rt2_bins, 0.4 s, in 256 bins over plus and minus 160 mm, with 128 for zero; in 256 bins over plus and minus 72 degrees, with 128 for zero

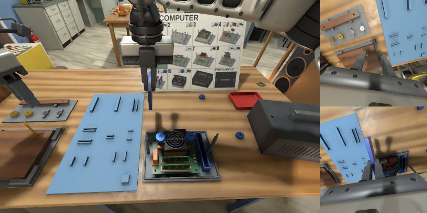R 427 -10 150, -2 1 -100, -6 -100 -1, 9. L 409 300 147, -1 0 -100, -57 -82 0, 44. Base. Head -6 45. Camera 121 -8 371, 71 -7 -70, -10 -100 0

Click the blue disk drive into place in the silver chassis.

0 77 82 150 128 131 127 254 128 128 128 128 128 128 154 128 128 128 128 128
